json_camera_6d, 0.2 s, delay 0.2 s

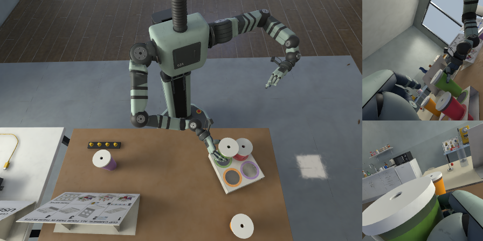R 223 151 968, 95 29 12, -19 86 -48, 75, tips 12 -4 104, 17 87 105, 3 80 106, -12 80 102. L 467 -184 1046, -37 80 47, 54 -23 81, 61, tips 13 11 103, 13 -89 104, 6 -36 62, -8 -34 56. Base. Camera 1106, -5 -48 -87
{"right": {"position": [0.223, 0.151, 0.968], "rotation": [0.243, -0.430, -0.869, -0.195, 0.856, -0.478], "gripper": 0.075, "thumb": [0.012, -0.004, 0.104], "index": [0.017, 0.087, 0.105], "middle": [0.003, 0.080, 0.106], "ring": [-0.012, 0.080, 0.102]}, "left": {"position": [0.467, -0.184, 1.046], "rotation": [-0.757, -0.556, 0.344, 0.538, -0.230, 0.811], "gripper": 0.061, "thumb": [0.013, 0.011, 0.103], "index": [0.013, -0.089, 0.104], "middle": [0.006, -0.036, 0.062], "ring": [-0.008, -0.034, 0.056]}, "base": [0.000, 0.000, 0.000]}

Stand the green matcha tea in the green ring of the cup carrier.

{"right": {"position": [0.223, 0.161, 0.977], "rotation": [0.185, -0.433, -0.882, -0.194, 0.864, -0.464], "gripper": 0.060, "thumb": [0.015, 0.036, 0.102], "index": [0.017, 0.072, 0.108], "middle": [0.004, 0.061, 0.104], "ring": [-0.011, 0.076, 0.103]}, "left": {"position": [0.467, -0.185, 1.047], "rotation": [-0.757, -0.555, 0.345, 0.538, -0.230, 0.811], "gripper": 0.060, "thumb": [0.014, 0.010, 0.103], "index": [0.013, -0.089, 0.104], "middle": [0.006, -0.036, 0.062], "ring": [-0.008, -0.034, 0.056]}, "base": [0.000, 0.000, 0.000]}
